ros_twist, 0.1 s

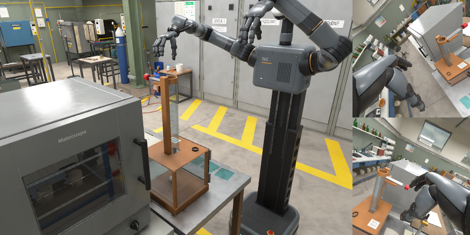R 627 -331 1497, 32 26 -91, 94 0 34, 75, tips 17 1 123, 28 92 125, 6 92 124, -17 93 121. L 567 82 1596, 0 0 -100, -100 0 0, 96, tips 17 13 122, 29 -106 124, 6 -107 125, -18 -107 121. Camera 1485 592 1725, -64 -65 -41, -70 71 -3

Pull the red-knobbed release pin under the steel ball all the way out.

right_twist: {linear: {x: 0.000, y: 0.000, z: 0.000}, angular: {x: 0.00, y: 0.00, z: 0.00}}
right_gripper: {position: 0.075}
right_thumb: {thumb_x: 0.000, thumb_y: 0.000, thumb_z: 0.000}
right_index: {index_x: 0.000, index_y: 0.000, index_z: 0.000}
right_middle: {middle_x: 0.000, middle_y: 0.000, middle_z: 0.000}
right_ring: {ring_x: 0.000, ring_y: 0.000, ring_z: 0.000}
left_twist: {linear: {x: 0.000, y: 0.000, z: 0.000}, angular: {x: 0.00, y: 0.00, z: 0.00}}
left_gripper: {position: 0.096}
left_thumb: {thumb_x: 0.000, thumb_y: 0.000, thumb_z: 0.000}
left_index: {index_x: 0.000, index_y: 0.000, index_z: 0.000}
left_middle: {middle_x: 0.000, middle_y: 0.000, middle_z: 0.000}
left_ring: {ring_x: 0.000, ring_y: 0.000, ring_z: 0.000}
